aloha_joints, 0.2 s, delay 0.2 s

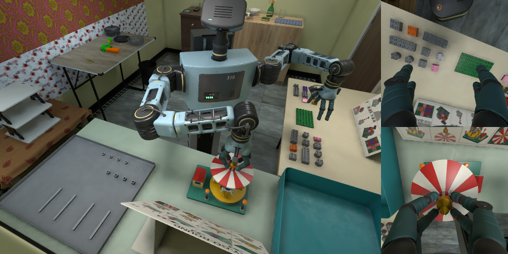R joints 89 21 -77 98 91 -103 -166, 430 -24 981, 0 0 -100, -45 -89 0, 22, tips 19 -19 131, 19 20 131, -19 19 131, -19 -19 131. L joints 94 141 -82 132 -85 101 159, 167 504 958, -1 0 -100, -98 22 1, 112, tips 19 66 131, 19 -66 131, -19 -66 131, -19 66 131. Torso joints 643. Base. Camera 838 -254 1575, -72 12 -69, 16 99 1
[1.649, 2.457, -1.424, 2.308, -1.483, 1.761, 2.776, 1.00, 0.019, 0.066, 0.131, 0.019, -0.066, 0.131, -0.019, -0.066, 0.131, -0.019, 0.066, 0.131, 1.558, 0.366, -1.345, 1.713, 1.592, -1.790, -2.895, 0.20, 0.019, -0.019, 0.131, 0.019, 0.020, 0.131, -0.019, 0.019, 0.131, -0.019, -0.019, 0.131, 0.643, 0.000, 0.000, 0.000]

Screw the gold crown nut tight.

[1.649, 2.458, -1.423, 2.309, -1.483, 1.761, 2.776, 1.00, 0.019, 0.067, 0.131, 0.019, -0.066, 0.131, -0.019, -0.066, 0.131, -0.019, 0.066, 0.131, 1.558, 0.369, -1.343, 1.714, 1.593, -1.790, -2.843, 0.11, 0.019, -0.013, 0.130, 0.019, 0.016, 0.131, -0.019, 0.015, 0.131, -0.019, -0.014, 0.131, 0.643, 0.000, 0.000, 0.000]
